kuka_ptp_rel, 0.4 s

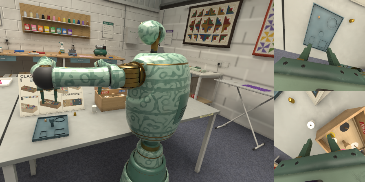R joints 74 12 -66 83 114 -133 74, 504 -40 966, 0 0 -100, 61 -79 0, 52. L joints 92 55 -87 89 -128 109 -25, 521 343 992, 0 0 -100, -41 -91 0, 52. Torso joints 341. Base. Camera -305 781 1368, 48 -82 -31, -84 -53 10

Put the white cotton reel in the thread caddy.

R: PTP_REL {A1 -3.04, A2 -6.83, A3 3.09, A4 -6.25, A5 -5.38, A6 -1.16, A7 -15.44}
R: GRIP(56.7)
L: PTP_REL {A1 0.14, A2 0.04, A3 0.00, A4 0.07, A5 0.00, A6 0.13, A7 -0.03}
SET_torso({t1 -0.9})
